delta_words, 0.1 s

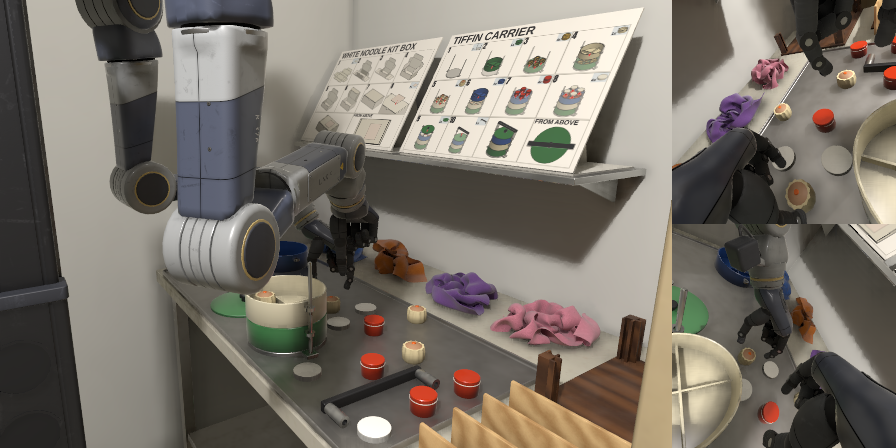R 20 281 869, 2 100 -1, 24 1 97, 29, tips 15 16 124, 15 77 125, 7 44 74, -10 40 65, -21 39 59. L -9 372 1008, -1 98 -17, -99 1 11, 34, tips 15 -13 125, 15 -80 125, 6 -43 74, -10 -40 66, -21 -39 59. Base. Camera 1240, 0 23 97, 100 0 0

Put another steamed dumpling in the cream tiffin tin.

R right 38 down 4 near 24 tipnear 1 tipright 3t500499500i500500500m500500499r500500500l501500501 L right 0 tipaway 0 open 1t500500500i500500500m500500500r500500500l499500500 B500500500
